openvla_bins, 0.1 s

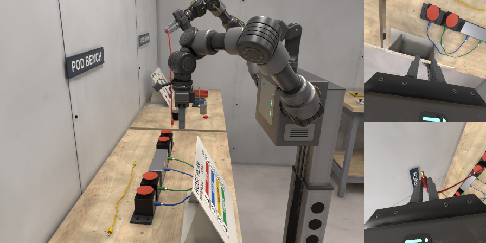R -76 -486 1656, -79 61 -8, 52 73 45, 13. L -1 6 1073, 0 94 33, 1 -33 94, 28. Base. Camera 733, 0 -94 -33

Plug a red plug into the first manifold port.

131 129 128 130 119 124 1 128 128 128 128 128 128 66 128 128 128
